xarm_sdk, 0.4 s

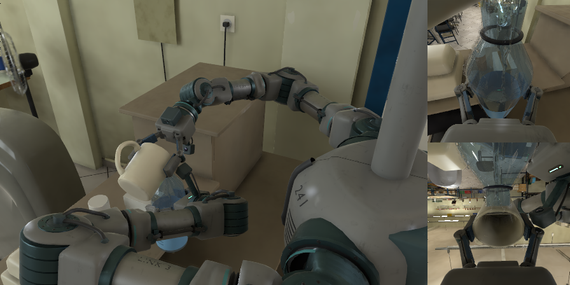R 417 41 490, -4 93 -37, -100 -4 -1, 78. L 432 -8 350, 92 -18 -35, -20 -98 -2, 76. Base. Camera 0 490 901, 43 -74 -51, -87 -50 -1
right.set_servo_cartesian([416.6, 40.9, 490.1, -178.6, 68.3, -86.3])
right.set_gripper_position(687)
left.set_servo_cartesian([432.2, -7.6, 350.5, -177.5, -69.5, -13.9])
left.set_gripper_position(673)
base.move(0.0, 0.0, 0.0)

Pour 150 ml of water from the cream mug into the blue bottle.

right.set_servo_cartesian([416.0, 38.5, 490.0, -179.5, 70.5, -87.2])
right.set_gripper_position(602)
left.set_servo_cartesian([431.8, -6.9, 352.8, -179.2, -69.7, -12.3])
left.set_gripper_position(589)
